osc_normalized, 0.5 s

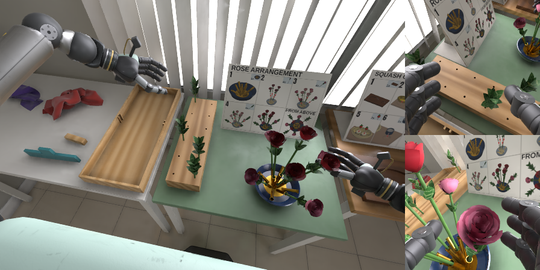R 515 -333 179, 60 77 -23, 66 -63 -40, 75, tips 0 -45 145, 23 41 146, 0 48 147, -23 41 146. L 618 247 333, 31 -74 -59, -92 -40 1, 74, tips 0 47 145, 23 -45 147, 0 -45 147, -23 -45 146. Base. Camera 127 13 739, 59 11 -80, 18 -98 0

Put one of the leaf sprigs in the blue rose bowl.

[-0.061, -0.081, 0.024, 0.000, 0.000, 0.000, -0.22, 0.000, 0.021, 0.001, 0.000, 0.000, 0.000, 0.000, -0.031, 0.001, 0.000, 0.000, 0.000, 0.000, 0.000, 0.000, 0.000, 0.000, 0.000, -0.17, 0.000, 0.000, 0.000, 0.000, 0.000, 0.000, 0.000, 0.000, 0.000, 0.000, 0.000, 0.000, 0.000, 0.000, 0.000]
